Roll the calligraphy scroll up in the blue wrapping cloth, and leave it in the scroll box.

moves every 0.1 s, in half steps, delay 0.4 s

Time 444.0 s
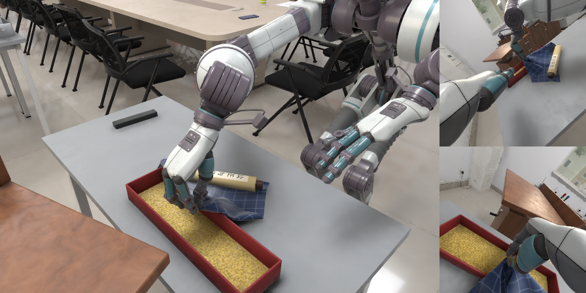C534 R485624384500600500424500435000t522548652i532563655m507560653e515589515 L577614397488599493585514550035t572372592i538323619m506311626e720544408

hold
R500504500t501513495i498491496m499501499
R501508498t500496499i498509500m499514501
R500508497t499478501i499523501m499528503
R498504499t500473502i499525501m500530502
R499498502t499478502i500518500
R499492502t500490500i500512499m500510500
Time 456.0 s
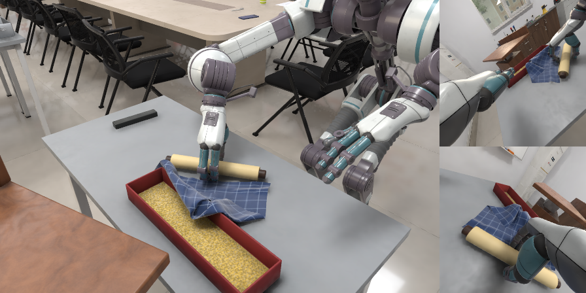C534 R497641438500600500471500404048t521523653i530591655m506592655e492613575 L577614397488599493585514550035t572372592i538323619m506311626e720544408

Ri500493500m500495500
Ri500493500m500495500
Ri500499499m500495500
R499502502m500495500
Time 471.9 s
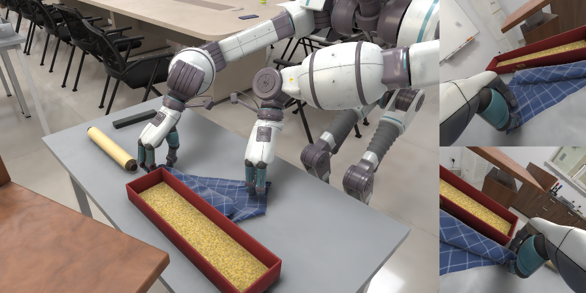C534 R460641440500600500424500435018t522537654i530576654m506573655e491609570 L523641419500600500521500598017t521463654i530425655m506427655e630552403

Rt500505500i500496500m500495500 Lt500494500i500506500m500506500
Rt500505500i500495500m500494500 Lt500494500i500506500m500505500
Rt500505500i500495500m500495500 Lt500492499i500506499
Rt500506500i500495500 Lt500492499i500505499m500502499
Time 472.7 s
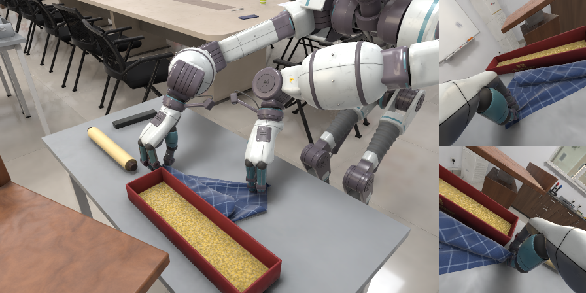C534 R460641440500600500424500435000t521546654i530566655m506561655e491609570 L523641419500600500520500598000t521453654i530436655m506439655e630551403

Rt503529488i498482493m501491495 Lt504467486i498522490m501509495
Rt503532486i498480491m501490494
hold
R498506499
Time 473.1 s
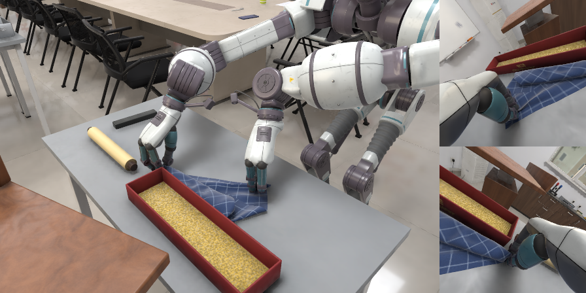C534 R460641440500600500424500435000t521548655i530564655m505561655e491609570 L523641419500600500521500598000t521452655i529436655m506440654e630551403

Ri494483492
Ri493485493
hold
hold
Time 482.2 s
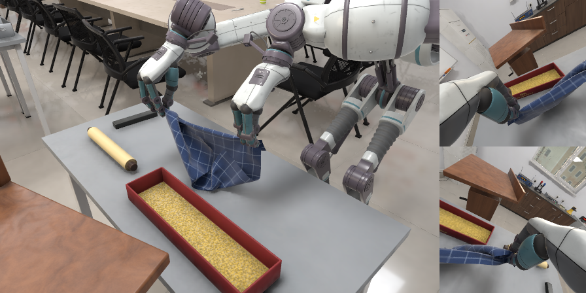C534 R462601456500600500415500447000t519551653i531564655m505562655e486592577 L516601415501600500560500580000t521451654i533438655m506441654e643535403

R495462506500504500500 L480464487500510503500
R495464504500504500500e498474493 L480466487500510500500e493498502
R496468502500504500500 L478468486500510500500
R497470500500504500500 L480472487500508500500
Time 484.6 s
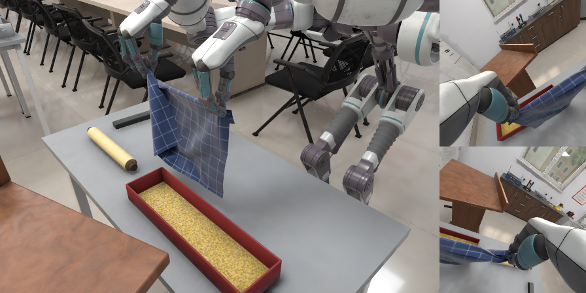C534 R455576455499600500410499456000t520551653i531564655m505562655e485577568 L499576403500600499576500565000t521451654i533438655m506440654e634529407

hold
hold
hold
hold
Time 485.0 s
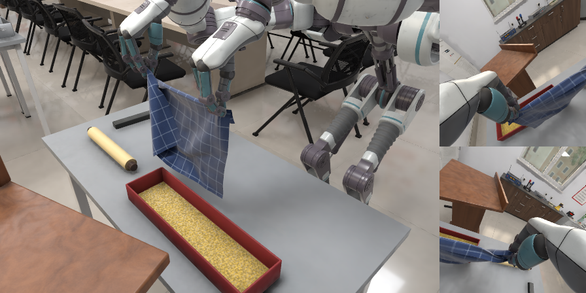C534 R455576455499600500410499456000t520551653i531564655m505562655e485577568 L499576403500600499576500565000t521451654i533438655m506440654e634529407

hold
hold
hold
hold
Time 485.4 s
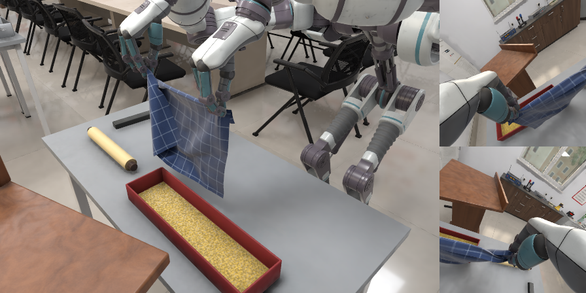C534 R455576455499600500410499456000t520551653i531564655m505562655e485577568 L499576403500600499576500565000t521451654i533438655m506440654e634529407

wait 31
R502498501500508500500 L503498502e502506497
R503498500500514500500 L508498506
R506498499500520500500 L511500508500498500500
R506498502500524500500 L513498510500496500500
R506496502500526500500e502484484 L513498512
R507496500501528498500e502472487 L513498515501498498500
R507496500501530498500e502462487 L515496514501496498500
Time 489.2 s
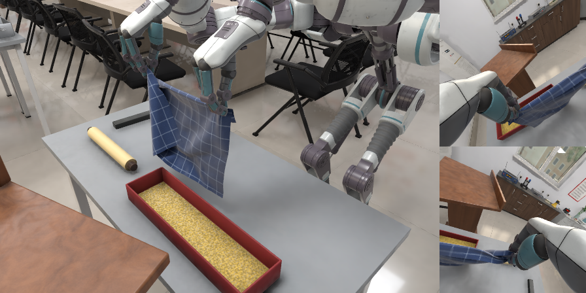C534 R456576455500600500407500464000t520551653i531564655m505562655e486576566 L500576404500600499576501565000t521451654i533438655m506440654e635529407

R507496500500532500500e503458490 L515494514500496500500
R509498502502534501500e504458488 L516496515500496500500
R508496503502534501500e505458484 L518496516500496500500
R506496502500534500500e507456485 L518498516501496498500
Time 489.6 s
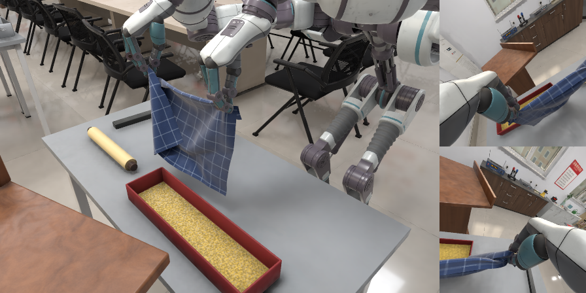C534 R457575455501600500402500482000t520551653i531564655m505562655e486573564 L503576406500600500574500567000t521451654i533438655m506440654e637529407

R506496502501532498500e508438489 L518498513
R507496500501530498500e510426493 L515496514502498501500
R507498500500530500500e511428496 L516498512502496501500
R506496502500528500500e513436492 L516496512500496500500e504506498
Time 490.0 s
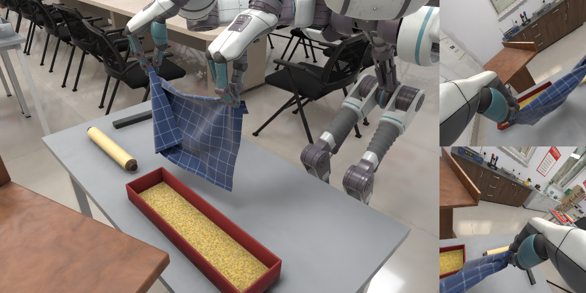C534 R459575456500600499401500510000t520551653i531564655m505562655e487562560 L507575410500600500572500569000t521451654i533438655m506440654e640527406

R503498502501524498500e514446491 L513500510e507496500
R501492498500520500500e514452491 L507490510500498500500
R503500502500518500500e512468491 L509500512
Re506480495 L504498505
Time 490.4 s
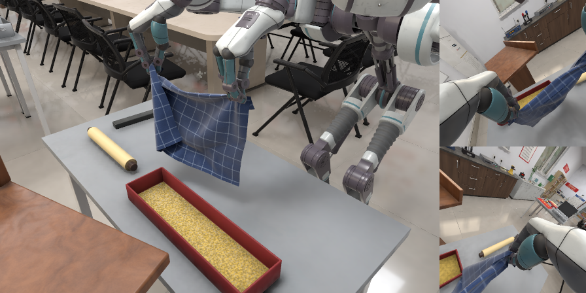C534 R460575456500600500405500532000t520551653i531564655m505561655e490548559 L511575413500600500570500571000t521451654i533438655m506440654e642527406

hold
hold
hold
hold
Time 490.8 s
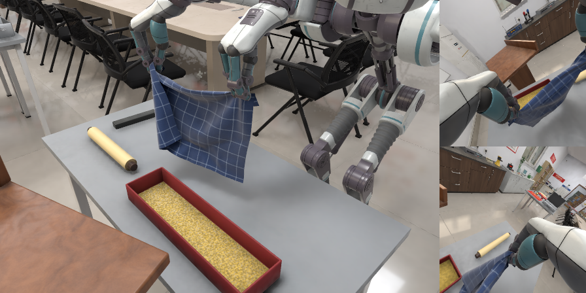C534 R461574456500600500410500544000t520551653i531564655m505561655e492540557 L512574415500600500570500572000t521451654i533438655m506440654e643525406

hold
hold
hold
hold
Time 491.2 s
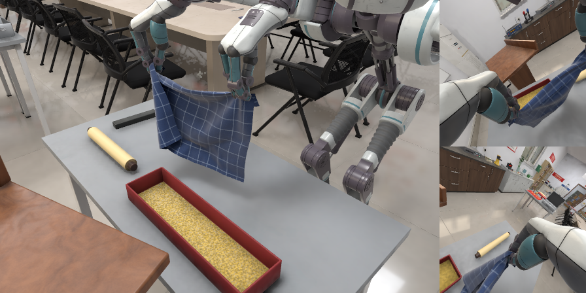C534 R460574456501600500410501543000t520551653i531564655m505561655e492540557 L512574415500600500570500572000t521451654i533438655m506440654e643525406

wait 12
Li496519491
hold
Li497520491
hold
hold
hold
hold
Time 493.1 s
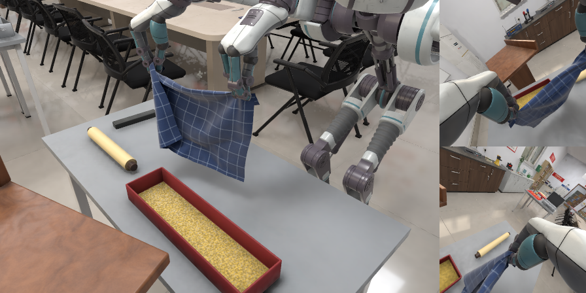C534 R461574456500600500410501543000t520551653i531564655m505561655e492540557 L512573415500600500570500572000t520451654i530437655m505440654e643525406

hold
hold
hold
hold
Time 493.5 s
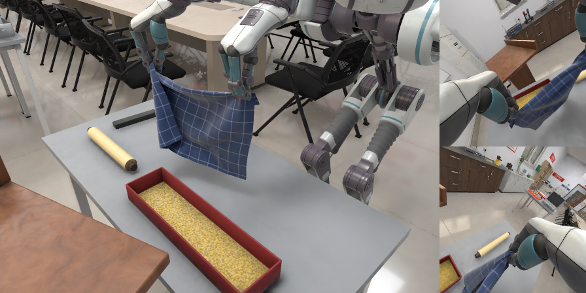C534 R461574456500600500410501543000t520551653i531564655m505561655e492540557 L512573415500600500570500572000t519451654i529437655m505440654e643525406

hold
hold
hold
hold
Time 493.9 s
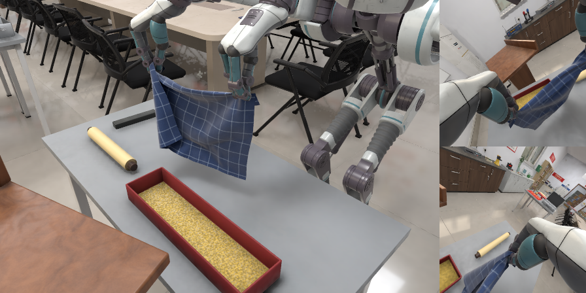C534 R461574456500600500410501543000t520551653i531564655m505561655e492540557 L512573415500600500570500572000t519451654i529437655m505440654e643525406

hold
hold
hold
hold
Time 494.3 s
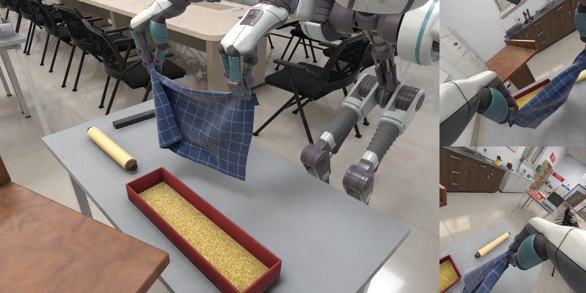C534 R461574456500600500410501543000t520551653i531564655m505561655e492540557 L512573415500600500570500572000t519451654i529437655m505440654e643525406

hold
hold
hold
hold
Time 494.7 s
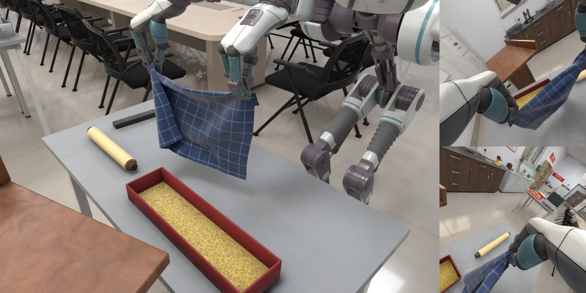C534 R461574456500600500410501543000t520551653i531564655m505561655e492540557 L512573415500600500570500572000t519451654i529437655m505440654e643525406

hold
hold
hold
hold
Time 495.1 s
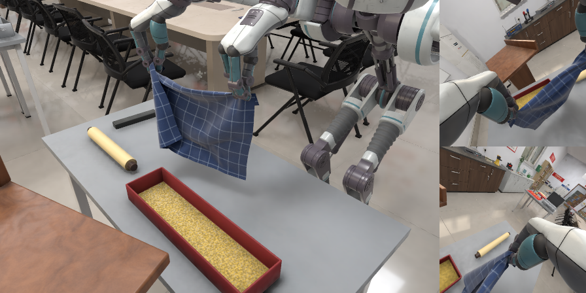C534 R461574456500600500410501543000t520551653i531564655m505561655e492540557 L512573415500600500570500572000t519451654i529437655m505440654e643525406

hold
hold
hold
hold
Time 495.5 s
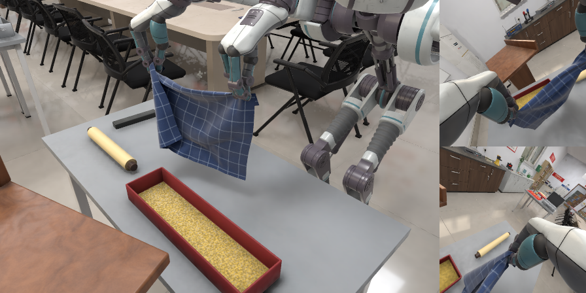C534 R461574456500600500410501543000t520551653i531564655m505561655e492540557 L512573415500600500570500572000t519451654i529437655m505440654e643525406

hold
hold
hold
hold
hold
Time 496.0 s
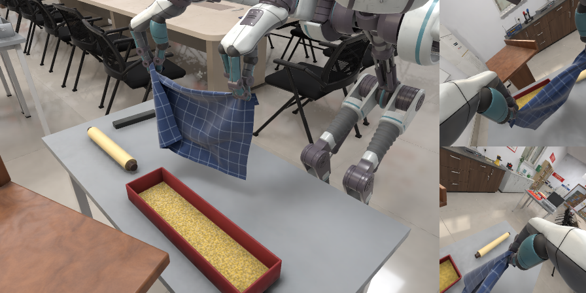C534 R461574456500600500410501543000t520551653i531564655m505561655e492540557 L512573415500600500570500572000t519451654i529437655m505440654e643525406

hold
hold
hold
hold
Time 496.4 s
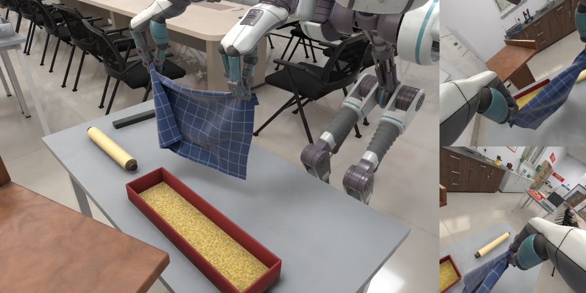C534 R461574456500600500410501543000t520551653i531564655m505561655e492540557 L512573415500600500570500572000t519451654i529437655m505440654e643525406

hold
hold
hold
hold
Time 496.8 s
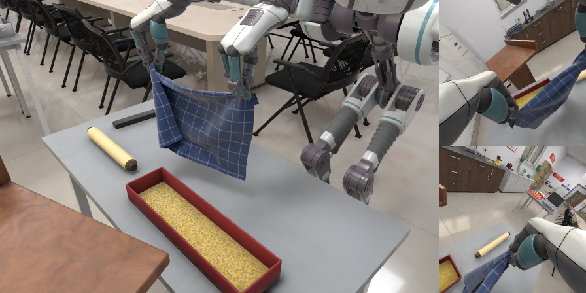C534 R461574456500600500410501543000t520551653i531564655m505561655e492540557 L512573415500600500570500572000t519451654i529437655m505440654e643525406

hold
hold
hold
hold
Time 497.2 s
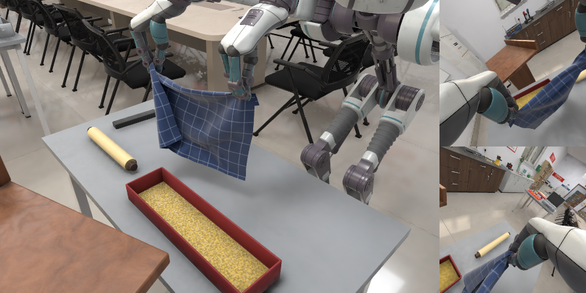C534 R461574456500600500410501543000t520551653i531564655m505561655e492540557 L512573415500600500570500572000t519451654i529437655m505440654e643525406

hold
hold
hold
hold
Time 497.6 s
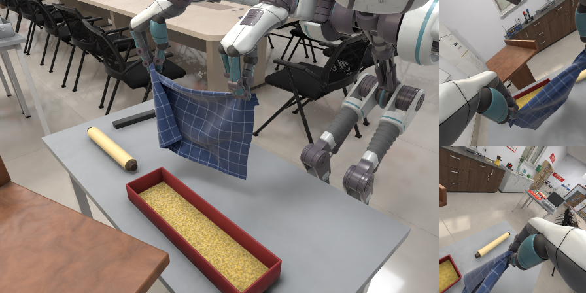C534 R461574456500600500410501543000t520551653i531564655m505561655e492540557 L512573415500600500570500572000t519451654i529437655m505440654e643525406

hold
hold
hold
L500498500
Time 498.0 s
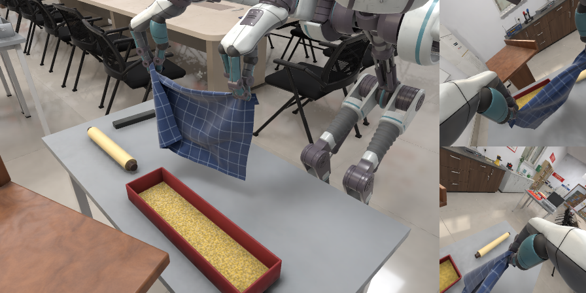C534 R461574456500600500410501543000t520551653i531564655m505561655e492540557 L512573415500600500570500572000t519451654i529437655m505440654e643525406

R504504498e503492500 L502486501
R506508495e504488498 L502472501
R510510493e504488498 L500458500
R510510493500498500500e504486498 L498446499
R512516491e504492498 L499446502500498500500
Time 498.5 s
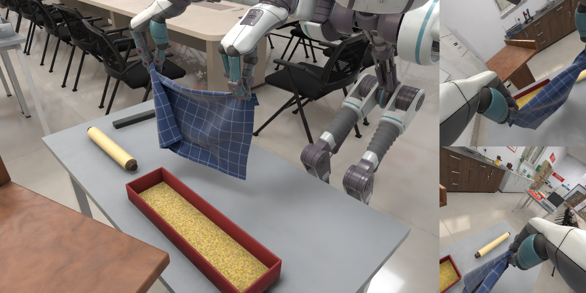C534 R461574456501600500410501543000t520551653i531564655m505561655e492540557 L512573415500600500570500572000t519451654i529437655m505440654e644525407

R510516490500498500500e505490496 L497444500
R511514488e506486495 L498444499
R512514491500498500500e505488496 L501446498
R512510491e505486496 L503450500
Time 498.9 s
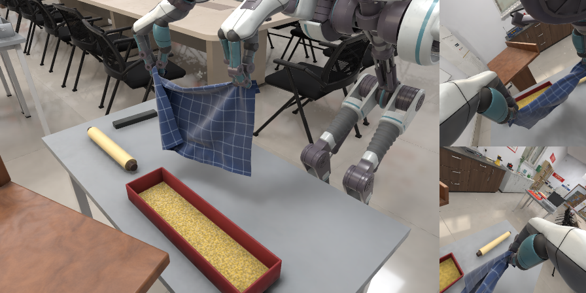C534 R463576455500600500409500542000t520551653i531564655m505561655e493537557 L512564414500600500569500572000t519451654i529437655m505440654e643521408

R510510493500498500500e505488496 L503462500
L500478500
hold
R498500499
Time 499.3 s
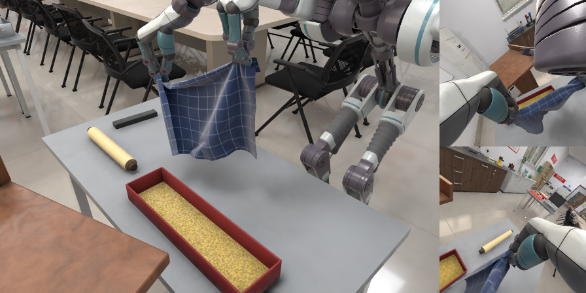C534 R465579453500600500409500541000t520551653i531564655m505561655e494535556 L512553414500600500569500572000t519451654i529437655m505440654e643517410

hold
hold
hold
hold
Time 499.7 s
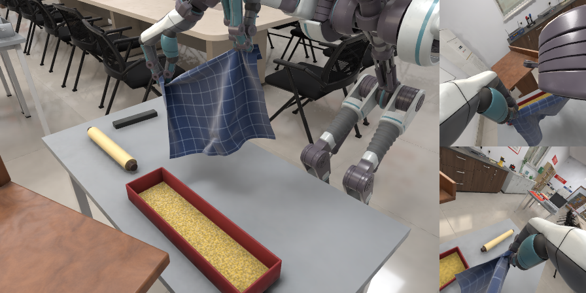C534 R466580452500600500409500541000t520551653i531564655m505561655e495534555 L512548414500600500569500572000t519451654i529437655m505440654e642515411

hold
hold
hold
hold
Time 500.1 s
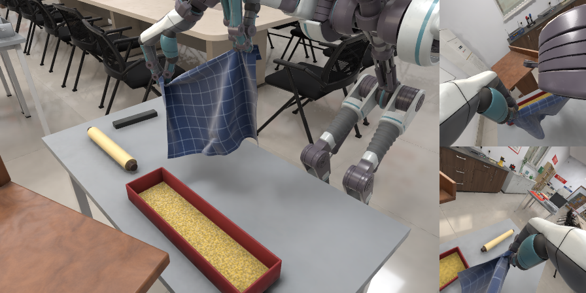C534 R466580452500600500409500541000t520551653i531564655m505561655e495534555 L512548414500600500569500572000t519451654i529437655m505440654e642515411

hold
hold
hold
hold
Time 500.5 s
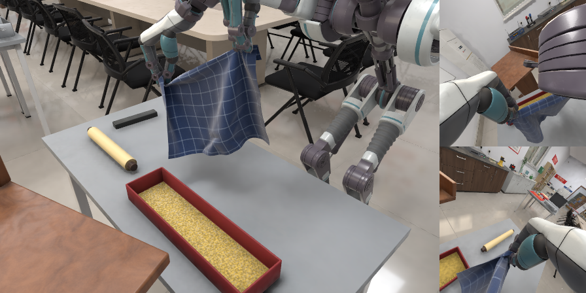C534 R466581452500600500409500541000t520551653i531564655m505561655e495534555 L512548414500600500569500572000t519451654i529437655m505440654e642515411

hold
hold
hold
hold
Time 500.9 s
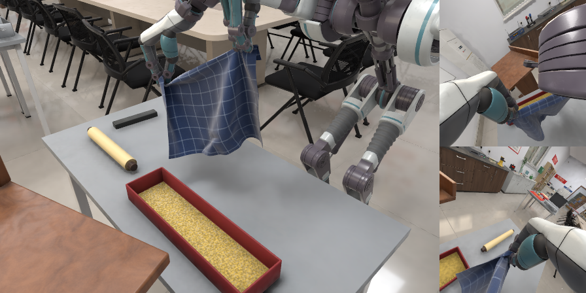C534 R466581452500600500409500541000t520551653i531564655m505561655e495534555 L512548414500600500569500572000t519451654i529437655m505440654e642515411

hold
hold
hold
hold
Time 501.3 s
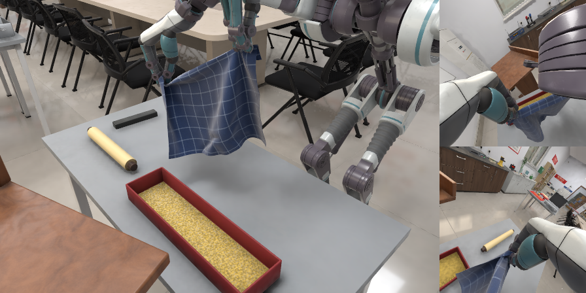C534 R466580452500600500409500541000t520551653i531564655m505561655e495534555 L512548414500600500569500572000t519451654i529437655m505440654e642515411

hold
hold
hold
hold
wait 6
